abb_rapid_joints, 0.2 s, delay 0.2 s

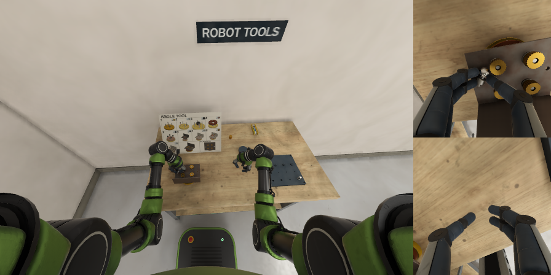R joints 9 3 101 39 -92 110, 502 -218 78, 0 0 -100, -40 -92 0, 23, tips 0 -20 146, 12 20 147, -12 20 147. L joints 4 6 96 41 -109 85, 487 180 68, 0 0 -100, -20 -98 0, 13, tips 0 16 146, 12 -14 146, -12 -15 147. Torso joints 708. Base. Head 0 52. Camera 109 0 887, 62 0 -79, 0 -100 0
T_ROB_R: MoveAbsJ [9.0,2.7,101.1,38.5,-91.6,109.7], vmax, fine, tool0;
T_ROB_R: g_MoveTo 22.8;
T_ROB_R: Set_thumb [0.0,-20.4,145.8];
T_ROB_R: Set_index [11.5,19.5,146.5];
T_ROB_R: Set_middle [-11.5,19.6,146.6];
T_ROB_L: MoveAbsJ [3.8,5.9,95.8,40.6,-108.7,85.4], vmax, fine, tool0;
T_ROB_L: g_MoveTo 13.3;
T_ROB_L: Set_thumb [0.0,15.7,145.6];
T_ROB_L: Set_index [11.5,-14.1,146.4];
T_ROB_L: Set_middle [-11.5,-15.4,146.8];
Set_torso [707.5];
Set_base [0.0,0.0,0.0];
Set_head [0.0,51.6];

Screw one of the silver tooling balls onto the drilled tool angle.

T_ROB_R: g_MoveTo 22.6;
T_ROB_R: Set_index [11.5,19.8,146.5];
T_ROB_R: Set_middle [-11.5,19.7,146.5];
T_ROB_L: MoveAbsJ [3.8,5.9,95.7,40.6,-108.7,85.4], vmax, fine, tool0;
T_ROB_L: g_MoveTo 8.9;
T_ROB_L: Set_thumb [0.0,13.3,145.0];
T_ROB_L: Set_index [11.5,-12.2,145.9];
T_ROB_L: Set_middle [-11.5,-12.5,146.2];
Set_base [0.2,-0.1,0.0];
